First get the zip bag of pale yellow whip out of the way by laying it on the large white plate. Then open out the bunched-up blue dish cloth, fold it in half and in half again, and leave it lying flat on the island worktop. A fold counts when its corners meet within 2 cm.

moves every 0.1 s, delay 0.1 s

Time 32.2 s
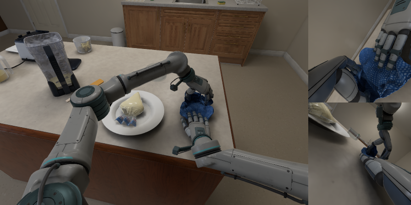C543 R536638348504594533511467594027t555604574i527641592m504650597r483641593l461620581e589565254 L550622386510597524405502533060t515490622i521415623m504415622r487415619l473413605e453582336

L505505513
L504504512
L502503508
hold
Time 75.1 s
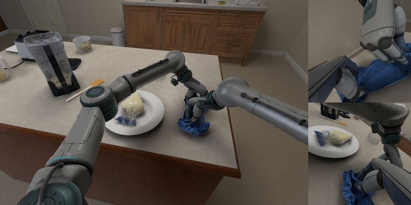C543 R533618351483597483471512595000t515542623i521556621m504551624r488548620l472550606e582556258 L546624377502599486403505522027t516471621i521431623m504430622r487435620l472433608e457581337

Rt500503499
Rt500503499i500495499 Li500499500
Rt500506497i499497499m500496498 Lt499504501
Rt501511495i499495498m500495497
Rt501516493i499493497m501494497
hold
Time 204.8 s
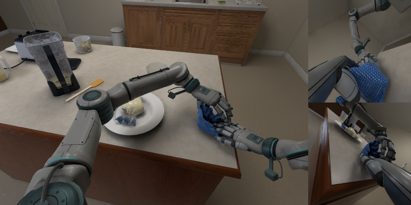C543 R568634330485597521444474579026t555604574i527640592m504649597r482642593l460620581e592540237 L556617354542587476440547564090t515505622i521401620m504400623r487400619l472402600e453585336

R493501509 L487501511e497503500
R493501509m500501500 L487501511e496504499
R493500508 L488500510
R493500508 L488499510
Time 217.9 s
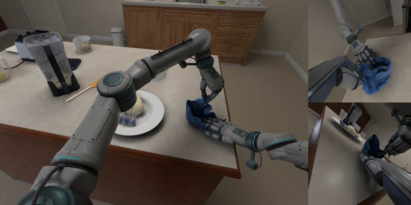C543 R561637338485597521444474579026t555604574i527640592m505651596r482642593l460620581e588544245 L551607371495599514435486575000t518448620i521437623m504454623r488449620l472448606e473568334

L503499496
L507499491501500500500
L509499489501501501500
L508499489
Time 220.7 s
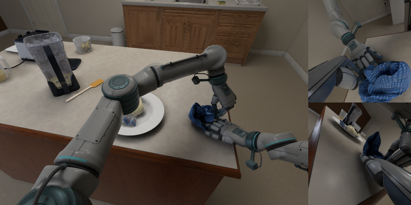C543 R561637338485597521444474579026t555604574i527640592m505651596r482642593l460620581e588544245 L560617359494598516438483576000t518448620i521437623m504454623r488449620l472448606e475570334

Lt498523503i500489501m498477502r499481501l499481502
Lt497535502i500485500m499467502r500471501l500477500
Lt498535501i500485500m501474499r501482499
Lt499519499i500488499r501493498l502488498
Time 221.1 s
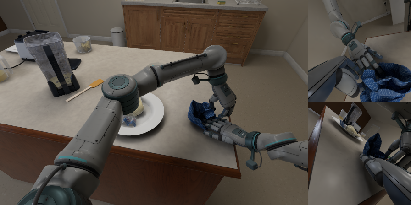C543 R561637338485597521444474579027t555604574i527640592m505651596r483641593l461620581e588544245 L560617360494598517438483576038t516478622i521426623m503425624r487423621l471425608e475570334

Rl499502498 Li500490500m501494499r500496498l501493499
Rr499500499 Lm501496500
Rl500502498 Li500492500m501496500
Rm500499501l501501500
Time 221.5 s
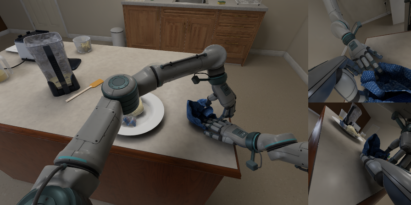C543 R561638338485597521445474579027t555604574i527640592m505651595r483641592l460620581e589544245 L560617360494598517438483576050t515485622i521421623m504421622r487420619l472419606e475570334

Rr499499501 L501498499500500501500
Rm500497502l501500501 L501485500i501494500m500497501e503498498
Rm500497502 L498471502500500500500m500500501e502491498
Rm500499501r500501500l500500499 L489465506498499498500i500501500m500502500e495487500
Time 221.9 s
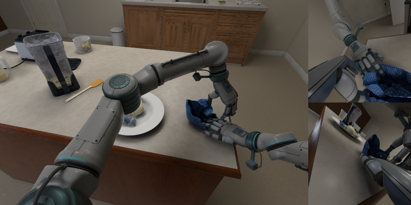C543 R561637338485597521444474579026t555604574i527640592m505650596r482641593l461620581e588544244 L560610360493598517438483576054t515485622i521414623m504418623r487419619l472418606e476568333

Rm500498502 L479464510496497497500i500505500e487488502
Rm500498503 L470468515494495497500
Rm500499502 L465475516493495496500i500503500
Rm500499502r500501499 L462481517492495496500
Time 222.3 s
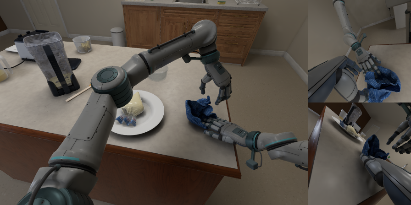C543 R561637338485597521444474579026t555604574i527640592m504649597r482642593l460621580e588544245 L548596365498600508433492573051t515485622i521419623m504420623r487419619l472418606e467564334

Rm500499501r501500500 L461486517492495496500
L460498515493495496500
L458508514494495495500
L458514514495496496500e466515499
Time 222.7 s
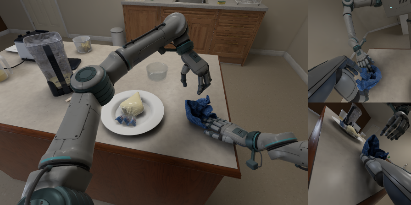C543 R561637338485597521444474579026t555604574i527640592m504650597r483642593l460621580e588544245 L531594372505600498427505568051t515485622i521419623m504420623r487419619l472418606e453566335

Rm500499502r499500500 L458517513495497496500e471516499
L461518512495497496500
L463517511496497497500
Rr500500499 L468514509497497497500
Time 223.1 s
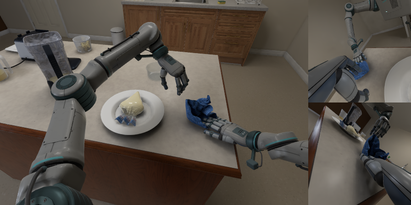C543 R561636338485597521444474579026t555604574i527640592m504650597r482642593l460621580e588543244 L514601377511599491424514564051t515485622i521419623m504420623r487419619l472418606e441571334

Rr500501499 L476510507497498498500
Rr501500500 L488506504498499499500
hold
Rr500499501
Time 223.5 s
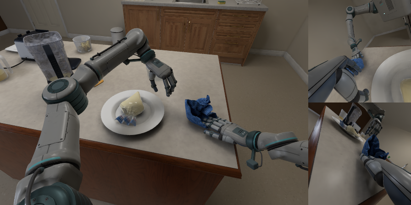C543 R561636338485597521444474579026t555604574i527640592m505650597r483642592l460621580e588543244 L507604379514598489423518562051t515485622i521419623m504420623r487419619l472418606e437572333

hold
hold
Lt503498501i500498500
L500500500t525487501i501487498m500491501r500496500l500499500
Lt547465490i503461487m499468499r499484500l498492498
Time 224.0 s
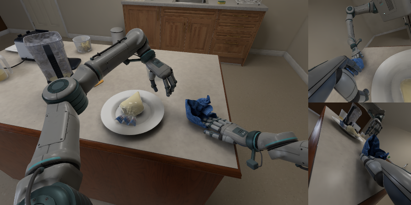C543 R561636338485597521444474579026t555604574i527640592m504650597r482641593l460621580e588543245 L507604379514598489423518562051t517484622i521418623m504420623r487419619l472418606e437572333

Lt550444473i505450476m500448488r497460491l493479491
Lt525433459i504459474m500449481r496449478l490469482
Lt494441460i503477481m501463477r496459476l492473481
Lt483464474i501490490l495481482
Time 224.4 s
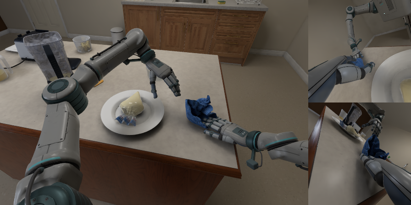C543 R561636338485597521444474579026t555604574i527640592m504650597r482641593l460621580e588543245 L507604379514598489423518562041t573421591i526366599m504364610r484373606l464392594e437572333

Lt488487491m500491490r499492491
Lt493497500r500497496
L500506502
Rm499498502 L501517507500502500500
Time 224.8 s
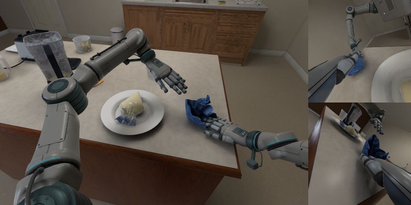C543 R561636338485597521444474579026t555604574i527640592m504650597r482641593l460621580e588543245 L507604379514598489423518562027t557397575i527360592m504350597r482359593l461379581e437573333

L502527510500503500500i500500499
L503531511500503500500t500499499
Rm500498502 L504528508500503500500i500501500
L508520500i500500501
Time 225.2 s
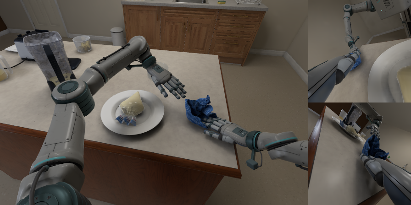C543 R561636338485597521444474579026t555604574i527640592m504650597r482641593l460621580e588543244 L508615383513598488426518565027t556396575i527360591m504350597r482359593l461379580e444576335

L510513494
L510508491t501500500
L510505491
Re500500501 L511502492i500499499e497504499
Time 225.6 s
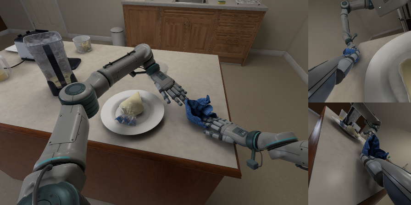C543 R561636338485597521444474579026t555604574i527640592m504649597r482641593l460621580e588543245 L512621381513598488427518566027t557396574i527360592m504350597r482359593l461379580e443577335

L511500492t499500500
L510499492
L509501492t499500500
L509503493
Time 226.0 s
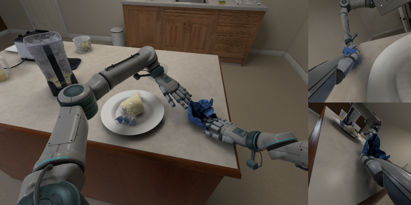C543 R561637338485597521444474579026t555604574i527640592m504650597r482641593l460621580e588544245 L517621377513598488427518566027t556396574i527359591m504350597r482359593l461379580e443579335

L509505493499500499500
L509506493499500498500
L508507494499500498500
Rm501499502 L507507495498500498500
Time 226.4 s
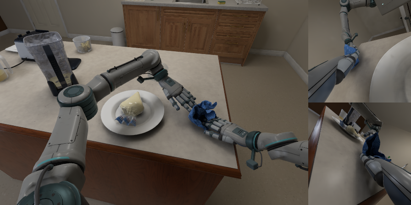C543 R561637338485597521444474579026t555604574i527640592m504650597r482641593l460621580e588544244 L521623374515598487427520565027t555396574i527359591m504350597r482359593l461379580e443580335

L506508495
L505509496499500499500
Rm500498502 L504509496499500498500
Rm500499501 L504509497
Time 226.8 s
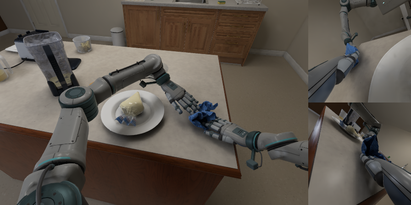C543 R561637338485597521444474579026t555604574i527640592m505650597r482641593l460621580e588544244 L523627372517597485427522565027t555396574i527359591m504350596r482359593l461379580e443581335

Rm500499502 L503509498
L503509498
Rm500498502 L502509498
Rm500499501 L501509499
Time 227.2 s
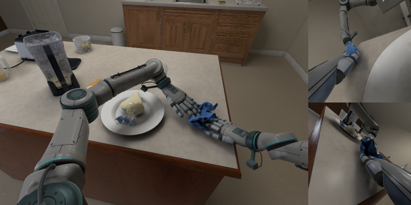C543 R561637338485597521444474579026t555604574i527640592m505650597r482641593l460621580e588544245 L525631370518597484428524565027t555396574i527359591m504350596r482359593l461379580e443583335

Rm500498502 L501507500
L501503500499500500500
L500501500
Rm499498502
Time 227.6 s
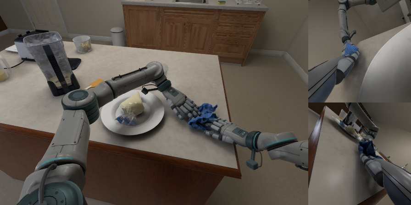C543 R561637338485597521444474579026t555604574i527640592m505650597r482641593l460621580e588544244 L525633370518597484428524565027t555396574i527359591m504350596r482359593l461379580e444583335

hold
hold
L499503501
L499506501
R501499499 L499507501
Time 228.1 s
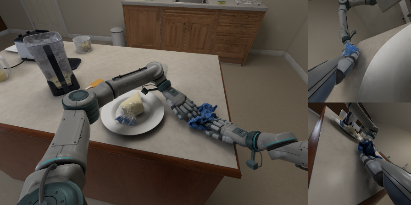C543 R561637338485597521444474579026t555604574i527640592m504650597r482641593l460621580e588544245 L525634370518597484428524565027t555396574i527359591m504350596r482359593l461379580e444584335

R502498497 L499506501m500500501
R503497496m500499502 L499504501
R503497497m501500500 L500503500
R501499498m501501499
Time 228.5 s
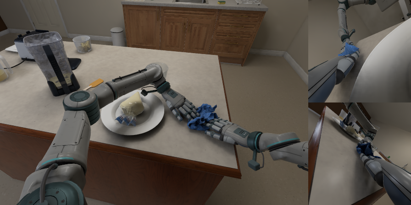C543 R562636337485597521444474579025t555604574i527640592m504648599r482641593l460621580e589542243 L524636371518597484428524565027t555396574i527359591m504349596r483358592l461379580e444585335

Rm500501498 Lr500501501
Lm500501500
L500501500
Lr499501502
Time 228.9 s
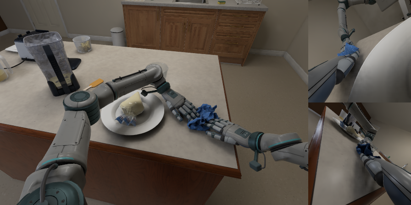C543 R562636337485597521444474579026t555604574i527640592m504649597r482641593l460621580e589542243 L524636371518597483428525565027t555396574i527359591m504350596r483358592l461379580e444585335

hold
R502499498 Lm500501500
R508498489
R514496482 Lm500502501r500501501
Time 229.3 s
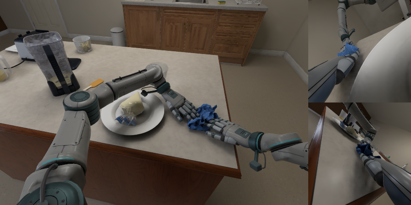C543 R563635336485597521444474579026t555604574i527640592m504649597r482641593l460621580e590541241 L524636371518597483428525565027t555396574i527359591m504350596r482358592l461379580e444585335

R516494479e512495480
R515493479e509493480 Lm500502502
R513494481e502489485 Lm500501501
R511494485e497488490 Le499503499
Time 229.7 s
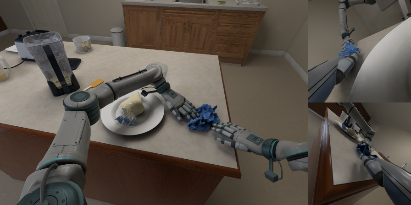C543 R569633327485597521444474579026t555604574i527640592m504649597r482641593l460621580e593538233 L524636371518597483428525565027t555396574i527359591m504351597r482358593l461379580e444585335

R506497492e497493496 Lm500501501
Re498497499
Lm500501502
hold
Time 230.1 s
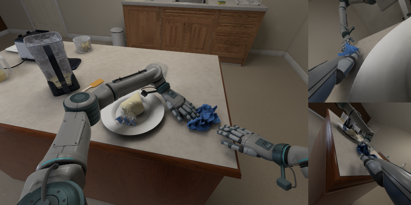C543 R572632323485597521444474579026t555604574i527640592m504649597r482641593l460621580e592536232 L524636371518597483428525565027t555396574i527359591m504351596r482358593l461379580e444585335

R499495500500499500500 Lm500501503
R495483499500498500500 Lr501501501
R491473499500496500500
R485469502500495500500
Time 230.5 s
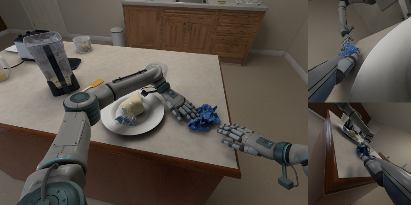C543 R570627323485597521443474578026t555604574i527640592m504649597r482641593l460621580e588532231 L524636371518597483428525565027t555396574i527359591m504350597r483359593l461379580e444585335

R479472506500494500500 Lm500501500
R472483514500494500500e484493510
R469493520500495500500e487500517 Lm500500499
R471499519499496501500e488503519
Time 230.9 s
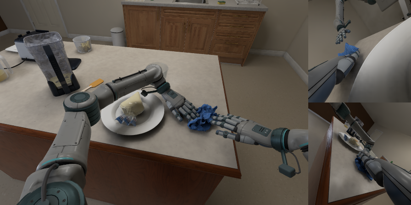C543 R560617327483597520436474572026t555604574i527640592m504649597r482641593l460621580e581527235 L524636371518597483428525565027t555396574i527359591m504350597r483359593l461379580e444585335

R477502515500498501500 Lr499500500
R488510507501499500500
R499518500
R506522496502500502500 Lm501501500
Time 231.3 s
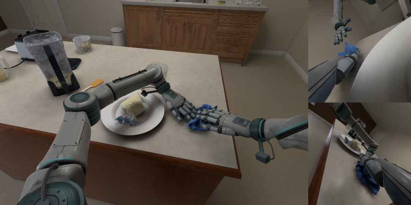C543 R552620332483597519434474570026t555604574i527640592m504649597r482641593l460621580e580530240 L524636371518597483428524565027t555396574i527359591m504350596r482359592l461379580e444585335

R509523494503500503500
R509522494503500503500 Lm501502501
R508522495503500503500e525524495
R506521496504500503500e524525494 Lm500502502
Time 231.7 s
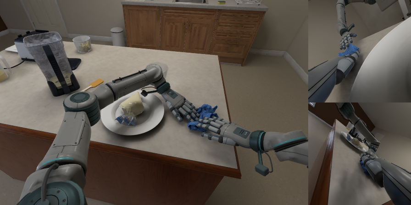C543 R555630330479595523435469569026t555604574i527640592m504649597r482641593l460621580e590540239 L524636371518597484428524565027t555396574i527359591m505351596r482359592l461379580e444585335

R506520497504500503500
R503518498502500503500
R501514499501500502500
R500508500
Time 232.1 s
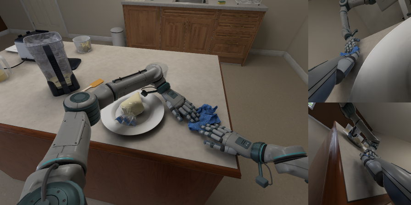C543 R557638329474593527436463568026t555604574i527640592m504650596r482641593l460621580e596548238 L524636371518597484428524565027t555396574i527359591m505351597r482359593l461379580e444585335

hold
Lm500501502
Rm500499502
L500497500m499501502
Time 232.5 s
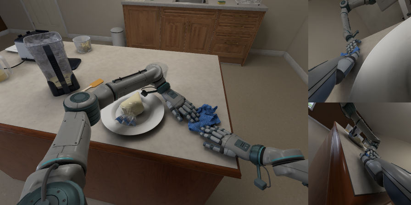C543 R557639329474593527436463567026t555604574i527640592m504650596r482641593l460621580e596549238 L524636371518597483428524565027t555396574i527359591m505351597r482359592l461379580e444585335

L501486500r500501501
L503474501r500500501
Rm501499501 L509469502501499501500m500499499
L515468503502497501500r500499499
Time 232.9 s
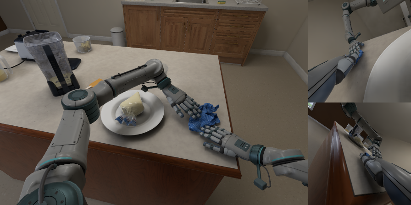C543 R557639329474593527436463567026t555604574i527640592m504650597r482641593l460621580e596549238 L526627371518597484427523564026t555396574i527359591m504352598r482359593l461379580e445582335

L519470504502496502500m500499498
Rm500499501 L521472505501497502500r500499499
L521473505501497502500r500499499
L520474504502497502500
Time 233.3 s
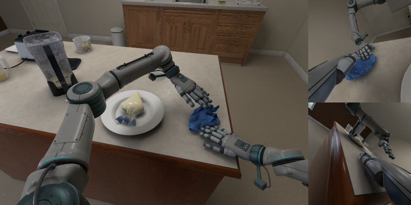C543 R557639329474593527436463568026t555604574i527640592m505650597r482641593l460621580e596548238 L535614373515598488423520561027t555396574i527359591m504351597r482358592l461379580e451576336

L515480503502497502500m500500501
Rm500499502 L511485502
R500500500 L506493501e505501499
hold
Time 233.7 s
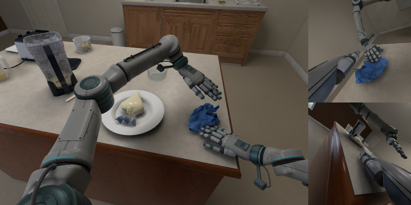C543 R557639329474593527436463567026t555604574i527640592m505650597r482641593l460621580e596548238 L540607374514599490421517559027t555396574i527359591m504351597r482358592l461379580e456573336

Rm500499501 Lm500500499
Rm500500499
Lt501500501i500502502r500501501
Lt514512507i499507508m500503504
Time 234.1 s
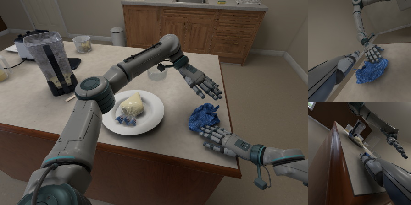C543 R557639329474593527436463567026t555604574i527640592m504650597r482641593l460621580e596548238 L540607374514599490421517559027t556396574i527359592m504351597r482358592l461379580e456573336

Lt522538524i497516516m500514513r502508509l501502503
Rm500500499 Lt508566540i496529523m500528521r503515515l504508509
Lt471585542i496529519m500529518r504525520l507510512
Rm500499501 Lt442578526m500526512r504525517l509515514
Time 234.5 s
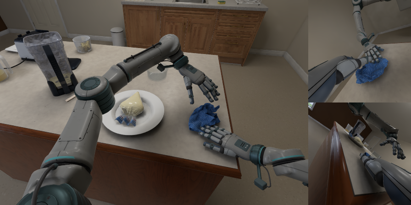C543 R557639329474593527436463568026t555604574i527640592m504650596r482641593l460621580e596548238 L540607374514599490421517559063t568459615i523387615m504376617r485373607l465386588e456573336

Lt447550508i499510504m500519506l507511509
Lt472521499r501509505
Lt491510497r500506503l502504503
L503499500500499501500t497496498i500507503m500510501r500514502l501508504
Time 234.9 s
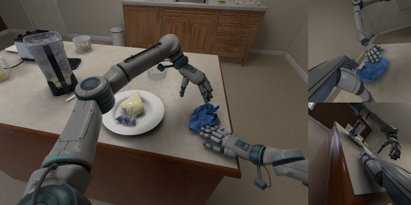C543 R557639329474593527436463568026t555604574i527640592m504650597r482641593l460621580e596548238 L540607374514599490421517559093t517506624i522397619m504394622r487391618l471397598e456573336

L512494500501498502500t498492498i500510503m500513500r500515501l501509505
L522489500502496503500m500512500r500511500
L526486501502495503500t499490500i499509502m500511500r500510499l501504502
L525487501502496503500t500489500i500511501m500512500r500511500l501508503
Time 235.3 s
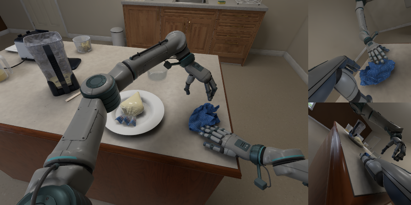C543 R557639329474593527436463568026t555604574i527640592m504650597r482641593l460621580e596548238 L547603374510599492418513555075t515497622i521407622m504408623r488408620l472406602e463570336

L521489500503497503500t500498500i500508501m499500500l500509503
L515493500502497502500t500503500i500503500m500501500r500501500l500505502
L507496500t500501500i500503500m500503500r500502500l500502501
Lt500498500l500501500
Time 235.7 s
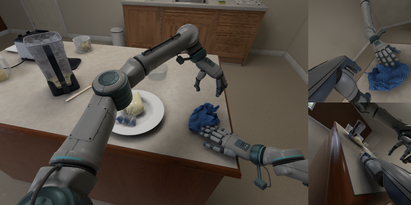C543 R557639329474593527436463568026t555604574i527640592m504650597r482641593l460621580e596548238 L554600374508600495415509552066t515495622i521415623m504413623r487415619l472414605e470567335

Rm500499501 Lt500495500l500502501
L500500501m500501500
Lt500494499i500503500m500502499
Lt500499500i500501500m500501500
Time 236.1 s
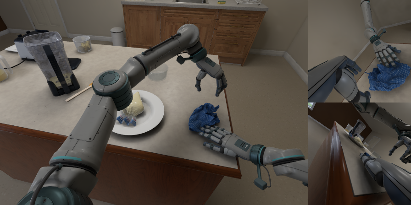C543 R557639329474593527436463568026t555604574i527640592m504650597r482641593l460621580e596548238 L554600374508600495415509552057t515489622i521418623m504417623r488417620l472416606e470567334

Lt501499500i500499500
Lt520493501i501486498m500493501r500498500
Lt544468493i502468491m500472499r499488499l499495499
Lt552444477i504455480m500450488r497468493l495486495
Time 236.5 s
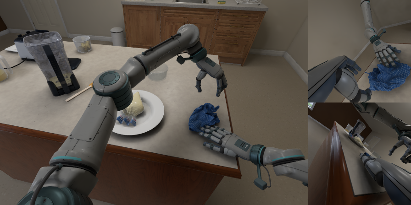C543 R557639329474593527436463568026t555604574i527640592m504650597r482641593l460621580e596548238 L554600374508600495415509552059t537479623i522404621m504408624r487413619l472415606e470567334

Lt532430461i505457473m500447479r496454482l491475487
Lt498435457m501466481r496458477l491472480
Lt483459471i502488488r498478485l493478481
Lt483482489i500496495m500492491r499491492l497488487
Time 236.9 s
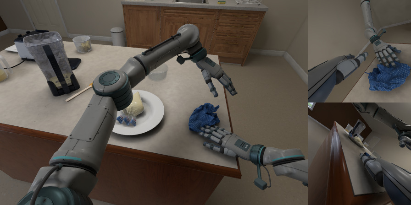C543 R557639329474593527436463568026t555604574i527640592m504650597r482641593l460621580e596548238 L554600374508600495415509552027t564401576i527362594m505357604r483364599l462384587e470567334

Rm499499501 Lt491495499i500498498m500494493r499494494
L496502499500501500500
L485510495499503499500
L473518492498504497500t499500499
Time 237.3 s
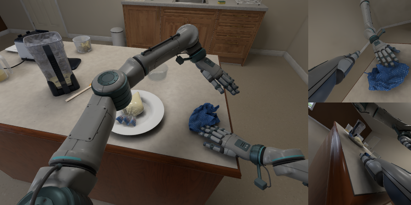C543 R557639329474593527436462567026t555604574i527640592m504649597r482641593l460621580e596548238 L551602373508600495416510554026t556396575i527360592m504351597r482358593l461379581e466568335

L465521492497505496500i500499499r500499499
Rm501499501 L463523491497505496500
L464523490497506496500t501500500
Rm501500501 L464524490496506496500t500499500e466516496
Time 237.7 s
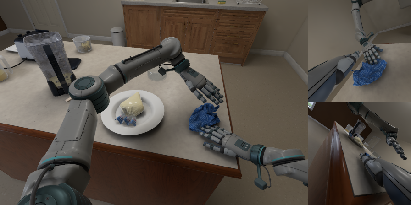C543 R557639329474593527436463567026t555604574i527640592m504649597r482641593l460621580e596548238 L536612369514599490422517560027t555396574i527359591m504351597r482358592l461379581e448574336

L464524490496506496500t500499500e469515495
L468527491497505497500e474515493
L479533494498503498500t501500500
L490537496499502499500
